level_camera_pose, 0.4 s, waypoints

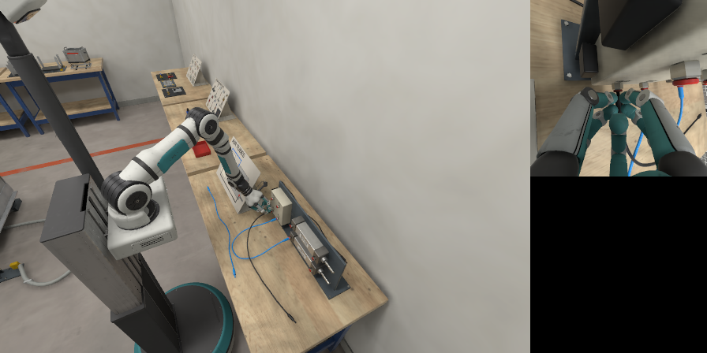R 14 1007 880, 64 73 -22, -40 8 -91, 17, tips 0 -17 146, 15 -5 147, 8 8 142, 12 -17 93, -9 -2 142. Base. Camera 1090, 0 65 76, 100 -1 0
R503752470564573478460508409017t500500500i500500500m500500500r500500500l500500500 B500500500

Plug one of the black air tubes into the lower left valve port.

R504752470565573479460508409024t500495501i506498499m505507500l492497500
